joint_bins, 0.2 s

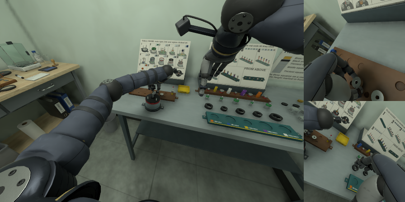R joints 119 18 -80 97 -97 96 -104, 495 7 270, 0 0 -100, 100 5 0, 96, tips 15 -12 123, 21 106 124, 4 106 125, -13 107 122, -28 104 102. L joints 89 24 -87 57 50 -97 97, 706 276 33, 0 1 -100, -40 -92 -1, 10, tips 15 -30 124, 15 -64 125, 7 -45 63, -10 -43 56, -22 -42 51. Torso joints 605. Camera 128 36 449, 71 33 -62, 42 -91 0

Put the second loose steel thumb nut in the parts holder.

128 128 128 128 128 128 128 255 128 128 128 128 128 128 128 128 128 128 128 128 128 128 128 127 128 128 127 128 129 128 0 128 128 128 128 128 128 128 128 128 128 128 128 128 128 128 128
